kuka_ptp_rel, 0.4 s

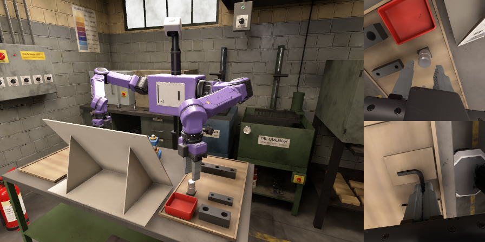R joints 133 67 33 125 71 80 112, 406 -293 24, -1 -1 -100, -100 -7 1, 6. L joints 105 46 67 69 -45 -99 19, 608 356 89, 0 0 -100, -50 -87 0, 37. Torso joints 780. Base. Camera 1122 577 453, -85 -43 -30, -45 89 -1

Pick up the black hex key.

R: PTP_REL {A1 -1.00, A2 -9.84, A3 7.29, A4 -7.33, A5 11.90, A6 7.62, A7 -0.48}
R: GRIP(0.0)
L: PTP_REL {A1 -0.22, A2 -0.24, A3 0.05, A4 -0.55, A5 0.10, A6 0.00, A7 -0.30}
